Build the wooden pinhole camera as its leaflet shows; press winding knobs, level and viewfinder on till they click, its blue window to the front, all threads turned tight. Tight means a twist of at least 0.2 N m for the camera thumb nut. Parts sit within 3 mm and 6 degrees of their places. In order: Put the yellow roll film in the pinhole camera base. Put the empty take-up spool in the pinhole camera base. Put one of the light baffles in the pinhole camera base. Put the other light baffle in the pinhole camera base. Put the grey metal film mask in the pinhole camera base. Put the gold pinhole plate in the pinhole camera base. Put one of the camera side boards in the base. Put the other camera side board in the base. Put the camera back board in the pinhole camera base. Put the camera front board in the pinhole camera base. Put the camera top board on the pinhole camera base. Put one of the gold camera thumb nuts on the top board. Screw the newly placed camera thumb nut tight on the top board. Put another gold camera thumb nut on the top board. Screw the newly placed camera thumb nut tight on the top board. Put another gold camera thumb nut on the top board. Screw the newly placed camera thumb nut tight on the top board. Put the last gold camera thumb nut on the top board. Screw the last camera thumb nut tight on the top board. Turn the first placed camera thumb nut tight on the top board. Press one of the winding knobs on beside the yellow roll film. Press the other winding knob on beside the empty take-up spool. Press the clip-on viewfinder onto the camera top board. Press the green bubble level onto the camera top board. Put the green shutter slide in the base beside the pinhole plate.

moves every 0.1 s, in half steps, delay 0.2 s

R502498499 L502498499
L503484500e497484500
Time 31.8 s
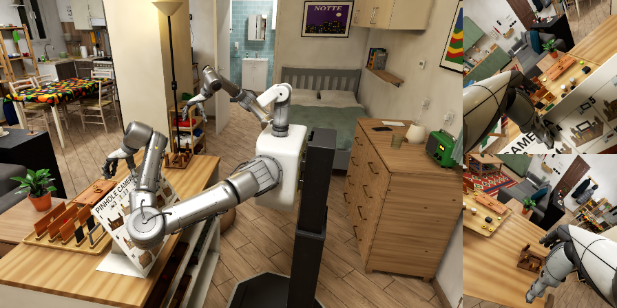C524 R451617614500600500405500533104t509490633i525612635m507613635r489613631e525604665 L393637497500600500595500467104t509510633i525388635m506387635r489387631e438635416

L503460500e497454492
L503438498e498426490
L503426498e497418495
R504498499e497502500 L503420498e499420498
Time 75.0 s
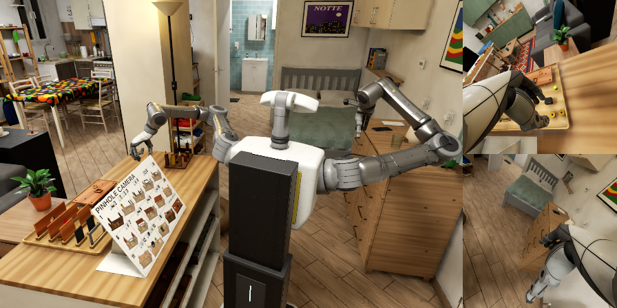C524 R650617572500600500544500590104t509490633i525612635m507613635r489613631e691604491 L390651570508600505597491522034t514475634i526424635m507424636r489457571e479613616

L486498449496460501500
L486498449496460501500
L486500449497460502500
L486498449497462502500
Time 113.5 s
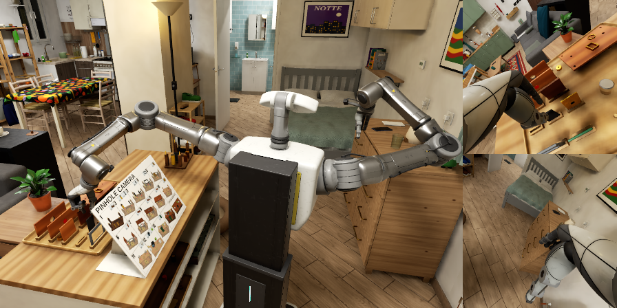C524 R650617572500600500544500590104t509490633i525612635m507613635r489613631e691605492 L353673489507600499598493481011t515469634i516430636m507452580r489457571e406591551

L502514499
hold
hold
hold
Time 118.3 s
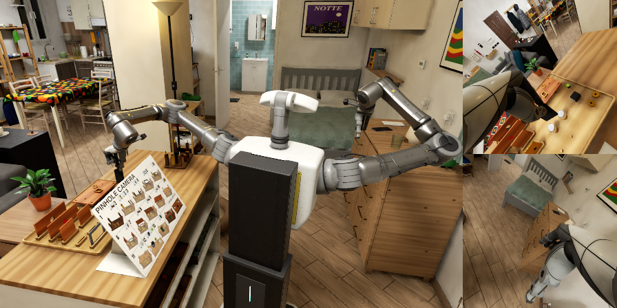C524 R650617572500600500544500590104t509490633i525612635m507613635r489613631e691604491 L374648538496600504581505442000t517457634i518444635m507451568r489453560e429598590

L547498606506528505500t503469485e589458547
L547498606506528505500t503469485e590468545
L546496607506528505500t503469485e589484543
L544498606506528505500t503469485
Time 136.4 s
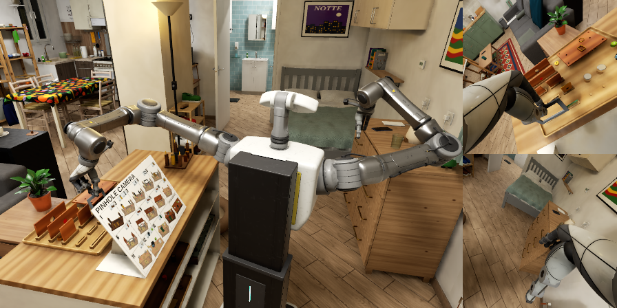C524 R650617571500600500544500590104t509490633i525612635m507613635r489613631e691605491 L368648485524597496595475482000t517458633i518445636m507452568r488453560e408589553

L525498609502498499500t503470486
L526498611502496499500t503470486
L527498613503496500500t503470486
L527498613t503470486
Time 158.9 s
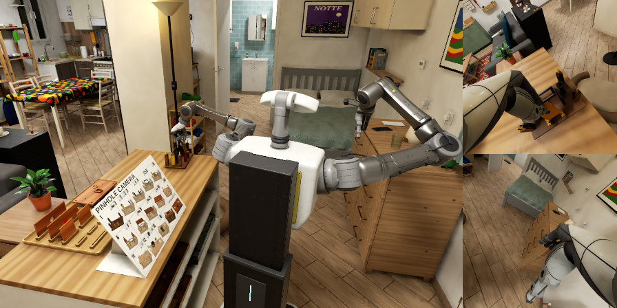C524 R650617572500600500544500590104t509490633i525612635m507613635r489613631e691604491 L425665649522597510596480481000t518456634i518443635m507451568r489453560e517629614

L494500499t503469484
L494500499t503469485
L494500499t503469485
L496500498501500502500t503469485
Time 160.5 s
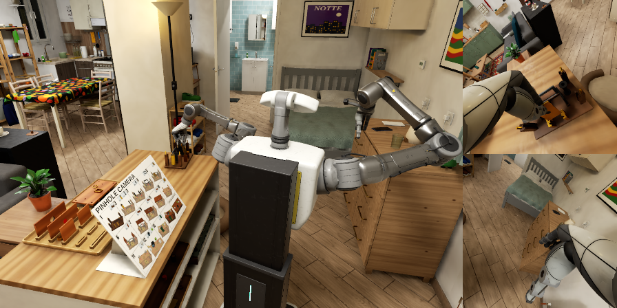C524 R650617572500600500544500590104t509490633i525612635m507613635r489613631e691604491 L425667650513599501599487490000t518456634i518444635m507451568r489453560e517635613

L514500500498504518500t502469485
L513502498500502517500t502469485
L513504498500502514500t502469485
L508506497501500509500t502469485
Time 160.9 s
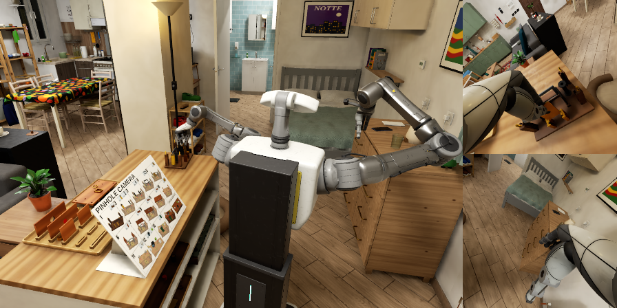C524 R650617572500600500544500590104t509490633i525612635m507613635r489613631e691604491 L427667651501600500599499489000t518456634i518443635m507451568r489453560e523641610

L503508498501500504500t502469485
L499512498t502469485
L499512498t502469485
L499510498t502469485
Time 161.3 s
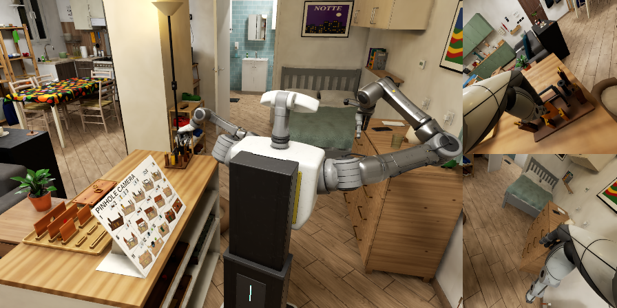C524 R650617571500600500544500590104t509490633i525612635m507613635r489613631e691604491 L429669651495600500599505489000t518456634i518443635m507451568r489453560e527647607

L499508498t502469485
L499508498t502469485
L500510497t502469485
L500510497t502469485
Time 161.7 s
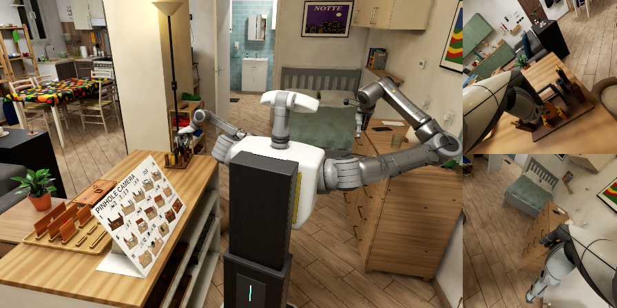C524 R650617572500600500544500590104t509490633i525612635m507613635r489613631e691604491 L428671651495600500599505489000t518456634i518443635m507451568r489453560e526648607

L499510498t502469485
L499510498t502469485
L499510498t502469485
L500510497t502469485
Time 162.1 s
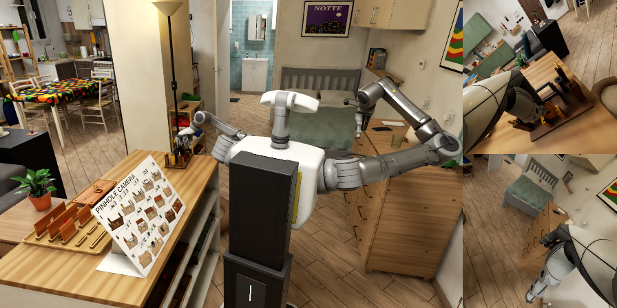C524 R650617572500600500544500590104t509490633i525612635m507613635r489613631e691604491 L428674651495600500599505489000t518456634i518443635m507451568r489453560e527650606

L500508497t502469485
L499508498t502469485
L499508498t502469485
L499508498t502469485
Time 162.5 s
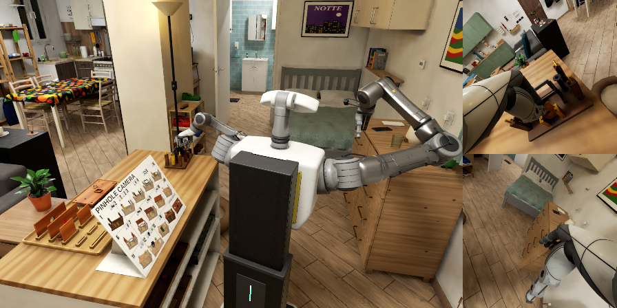C524 R650617572500600500544500590104t509490633i525612635m507613635r489613631e691604491 L429676651495600500599505489000t518456634i518443635m507451568r489453560e527651606

Lt502469485
Lt502469485
Lt502469485
Lt501470486i506531483
Lt501485495i503516494
Lt500501500i499500500
Li499500500
Li500500499
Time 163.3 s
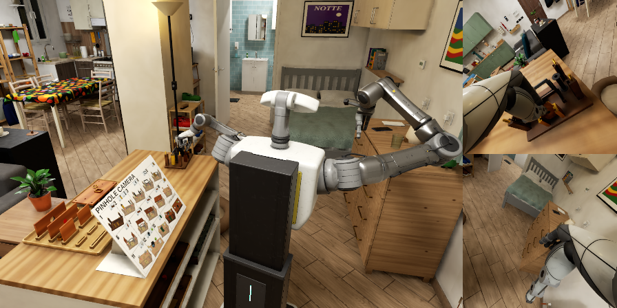C524 R650617571500600500544500590104t509490633i525612635m507613635r489613631e691604491 L428677651495600500599505489000t517456634i518443636m507451568r489453560e527652605

Lt500500499i500500499
Lt500501499i500499499
Lt499504500i499496500
Li499495500
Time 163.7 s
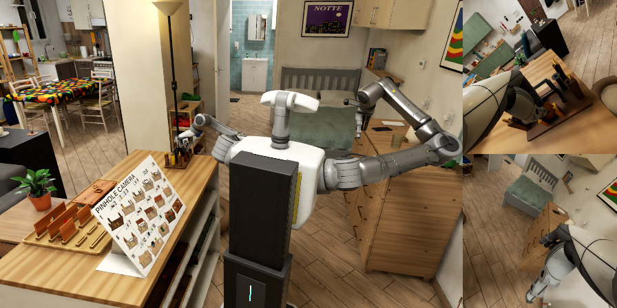C524 R650617572500600500544500590104t509490633i525612635m507613635r489613631e691604491 L428677651495600500599505489000t517458634i518441635m507451568r489453560e527652605

Lm500501502r500501502
Li500498500m500499504r500502505
L499484496m500500505r500503507
L499462496m500503506r500502507
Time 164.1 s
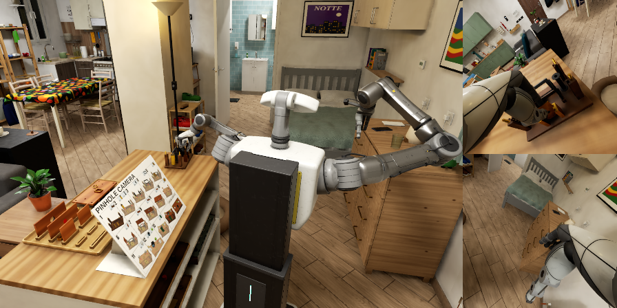C524 R650617571500600500544500590104t509490633i525612635m507613635r489613631e691604491 L428677651495600500599505489002t517462634i517437635m507452568r489454561e527652605

L499442498m500502507r500501505e502462513
L499430498
L499424498m500499504r500500502
L499424498
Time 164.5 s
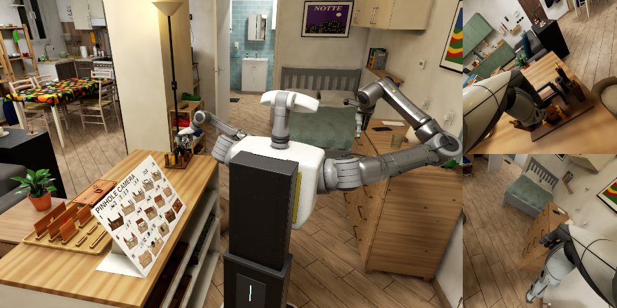C524 R650617572500600500544500590104t509490633i525612635m507613635r489613631e691604491 L428671651495600500599505489001t516462634i517436635m507454576r489457569e527648607

L499430498
L498438497
L499456498
hold
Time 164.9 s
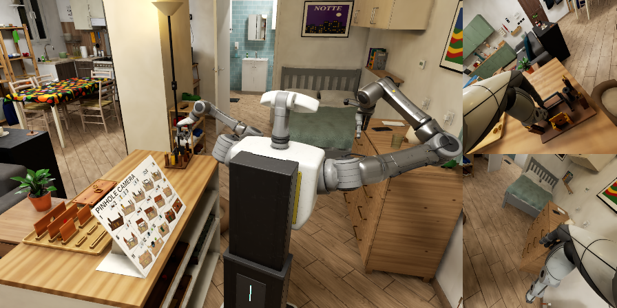C524 R650617571500600500544500590104t509490633i525612635m507613635r489613631e691604491 L428656651495600500599505489002t516462634i517436635m507453580r489457571e526639610

L499496498
hold
hold
hold
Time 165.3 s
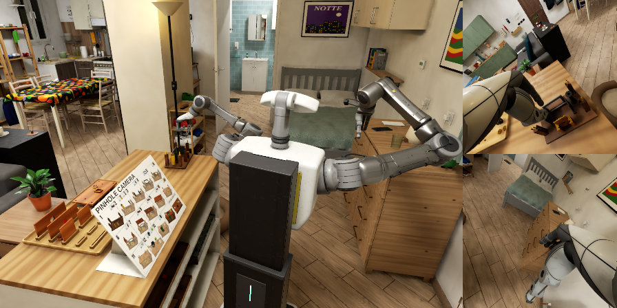C524 R650617572500600500544500590104t509490633i525612635m507613635r489613631e691604491 L428651651495600500599505489002t516462634i517436635m507453580r489457571e525636611

Le509490499
Le519466499
Le526442499
Le528426498
Le525422497
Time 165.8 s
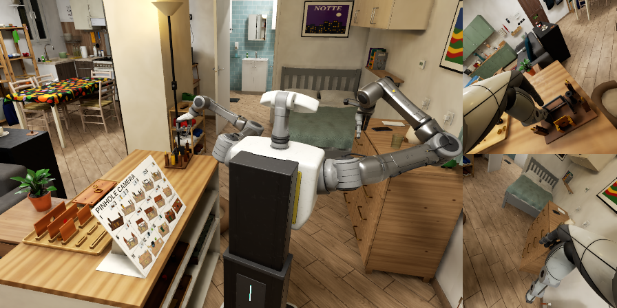C524 R650617572500600500544500590104t509490633i525612635m507613635r489613631e691604491 L428651651496600500599504489002t516462634i517436635m507453580r489457571e526632611

Le521434495
hold
Le508484497
hold
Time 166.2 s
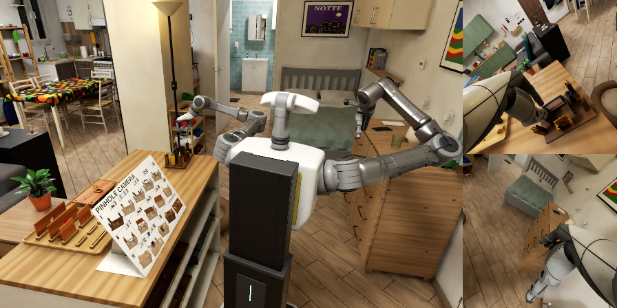C524 R650617572500600500544500590104t509490633i525612635m507613635r489613631e691605491 L429651651496600500599504489002t516462634i517436635m507453580r489457571e531617610

hold
hold
L485498471t499504500i499496500
L469498441
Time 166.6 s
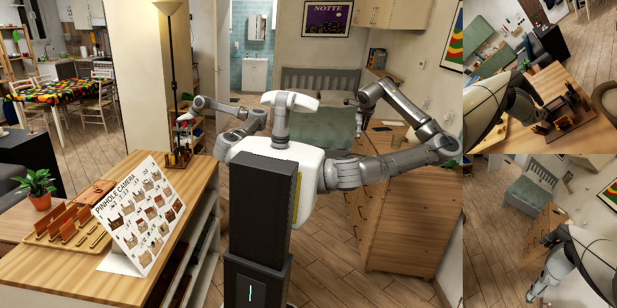C524 R650617572500600500544500590104t509490633i525612635m507613635r489613631e691604491 L428651651495600500599505489002t516462634i517436635m507453580r489457571e532615610

L456498416
L450498403500502500500e482472505
L446500398e473460507
L445500397499502498500e461462510
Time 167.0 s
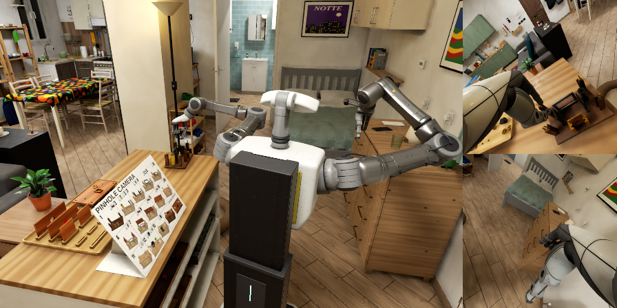C524 R650617571500600500544500590104t509490633i525612635m507613635r489613631e691604491 L422651639495600501599505489007t516466634i517433635m507453580r489457571e531613610

L445498397e456464511
L445498397e448458509
L445500397500500500500e440454508
L447500396e431456506
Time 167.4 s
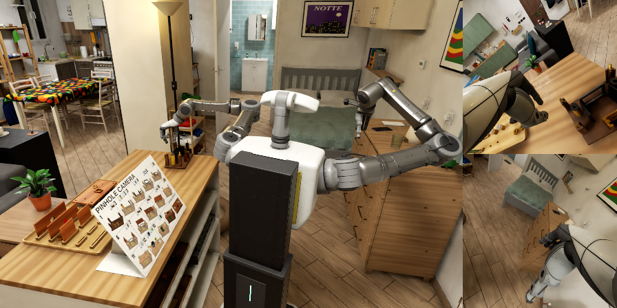C524 R650617571500600500544500590104t509490633i525612635m507613635r489613631e691604491 L411651618496600500599504487007t516466634i517433635m507453580r489457571e523604612

L447498396500502500500e423460505
L448498397499502498500e416462502
L445498397
L445500397
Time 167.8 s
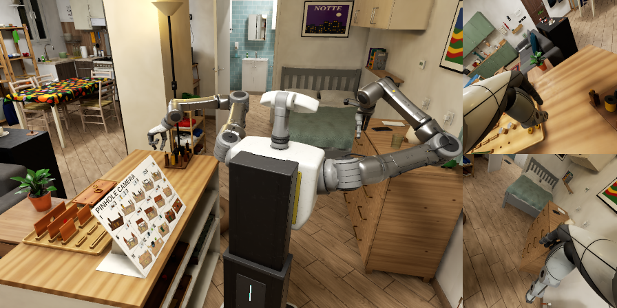C524 R650617571500600500544500590104t509490633i525612635m507613635r489613631e691604491 L400651597496600501599504486007t516466634i517433635m507453580r489457571e508593613

L445500397500502500500
L448498397
L447498396
L447498396500500500500
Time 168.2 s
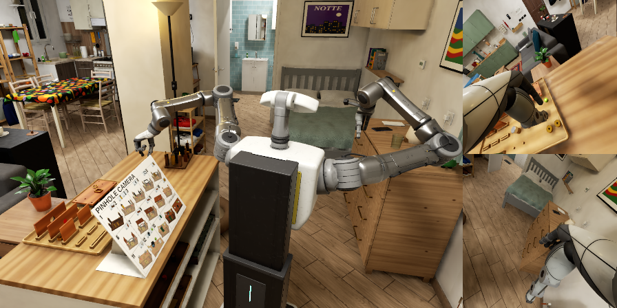C524 R650617572500600500544500590104t509490633i525612635m507613635r489613631e691604491 L389651577497600500599503485007t516466634i517433635m507453580r489457571e487586612

L448500397
L448498397500502500500
L448498397
L447498396502502499500
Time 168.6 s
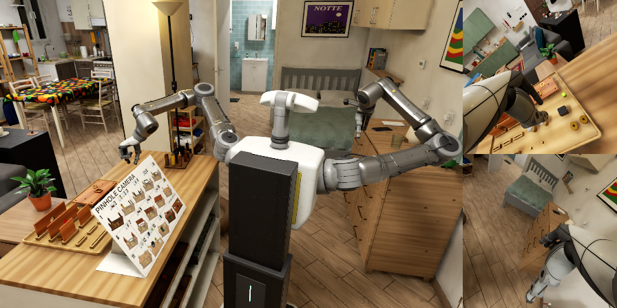C524 R650617572500600500544500590104t509490633i525612635m507613635r489613631e691604491 L378651556498600500599502484007t516466634i517433635m507453580r489457571e464583606

L447500396
L448500397500500500500
L448498397
L448498397500500500500
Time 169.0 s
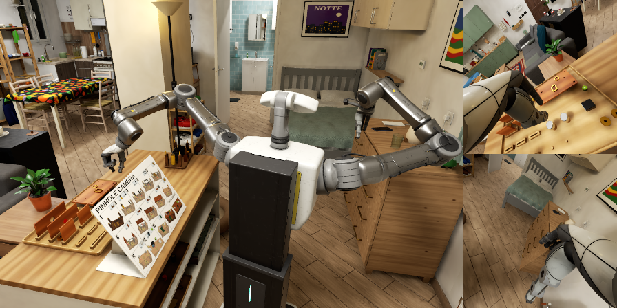C524 R649617572500600500544500590104t509490633i525612635m507613635r489613631e691605491 L367651535499600501599501483007t516466634i517433635m507453580r489457571e442582594

L448498397500502500500
L448500397
L447498396
L450498396
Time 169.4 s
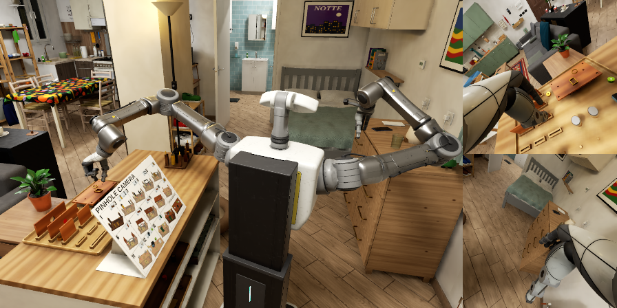C524 R649617572500600500544500590104t509490633i525612635m507613635r489613631e691605491 L356651515500600500598500482007t516466634i517433635m507453580r489457571e424583578

L450500396500502500500
L449502399
L453518408
L462536424
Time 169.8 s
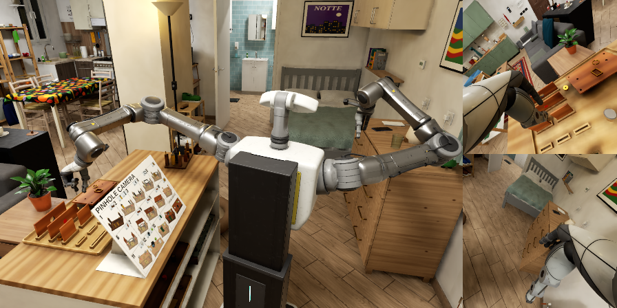C524 R650617572500600500544500590104t509490633i525612635m507613635r489613631e691605491 L345652494501600500598499481007t516466634i517433635m507453580r489457571e411587559

L476556451500500503500
L487566475
L494568492
L499560498
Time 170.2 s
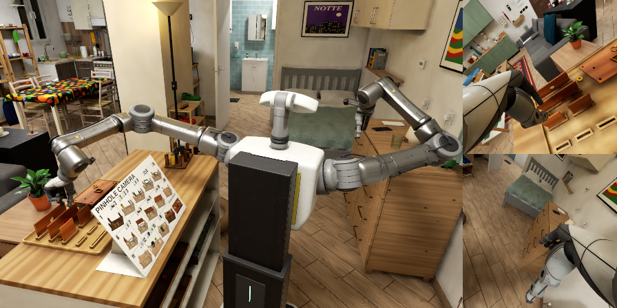C524 R649617571500600500544500590104t509490633i525612635m507613635r489613631e691605491 L338660481501600501598499481007t516466634i517433635m507453580r489457571e404592543

L502538499
hold
hold
hold
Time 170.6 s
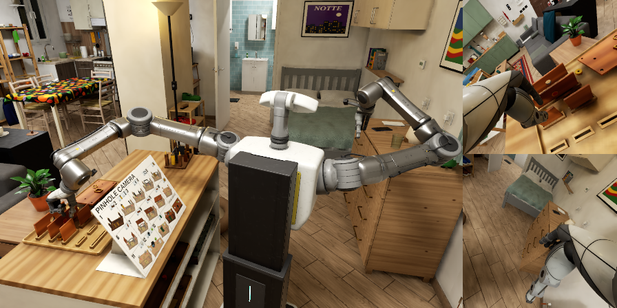C524 R649617572500600500544500590104t509490633i525612635m507613635r489613631e691605492 L338671480500600500598500481007t516466634i517433635m507453580r489457571e402595540

hold
L500516497t500503500i500497500
L502532496t500504500i500496500
L503540498
L502534499
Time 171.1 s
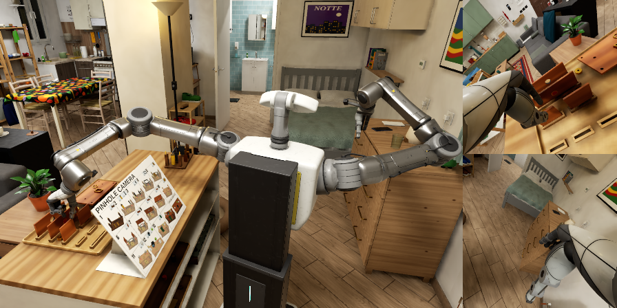C524 R650617572500600500544500590104t509490633i525612635m507613635r489613631e691605492 L338673480500600500598500481010t516468634i517431635m507453580r489457571e402595540

L500522497
hold
hold
hold
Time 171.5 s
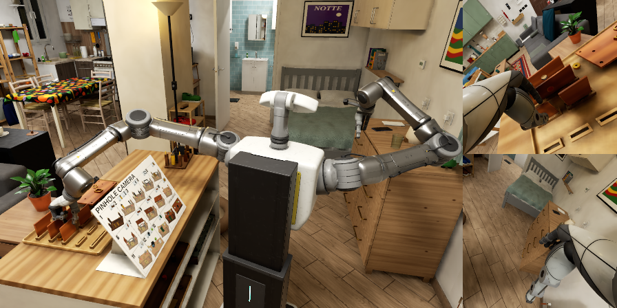C524 R649617572500600500544500590104t509490633i525612635m507613635r489613631e691605492 L338679480500600500598500481013t515470634i517429635m507453580r489457571e402597538

hold
Lt500499500
Lt501496500i500503500
hold
Lt501496500i500504500
Lt500497500i500504500
Lt500497500i500504500
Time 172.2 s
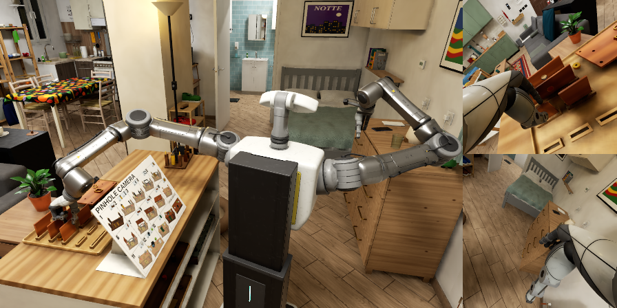C524 R650617572500600500544500590104t509490633i525612635m507613635r489613631e691605492 L338679480500600500598500481009t516467634i517431635m507453580r489457571e402597538

Lt500497500i500504500
Lt500497500i500504500
Lt500497500i500504500
Lt500497500i500504500
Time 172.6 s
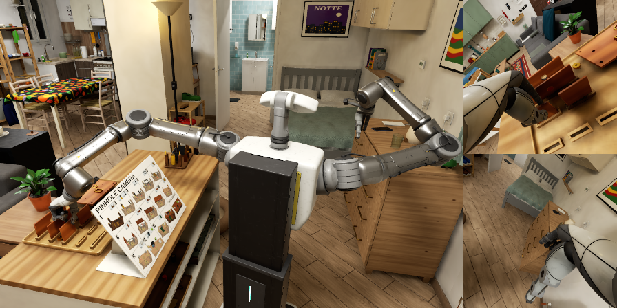C524 R650617572500600500544500590104t509490633i525612635m507613635r489613631e691605492 L338679480500600500598500481003t516463634i517436635m507453580r489457571e402597538

Lt501497500i501504500
Lt501497500i501505500
Lt500495498i501506498
Lt502483493i503518492m500500497r500500497
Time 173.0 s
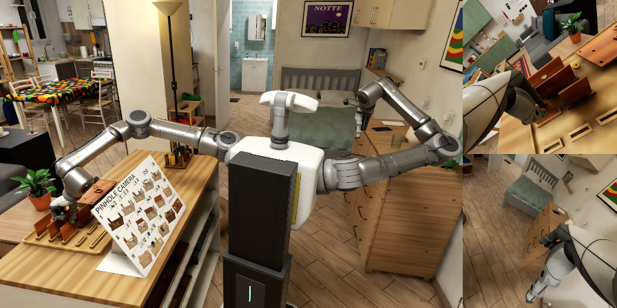C524 R650617572500600500544500590104t509490633i525612635m507613635r489613631e691605492 L338679480500600500598500481000t517460634i517440636m507453580r489457571e402597538

Lt503471487i505528485
Lt504469485i506530483m500500496r500500497
L500494497t504469485m500500497r500500497
L502478496t504469485m500500497r500500497
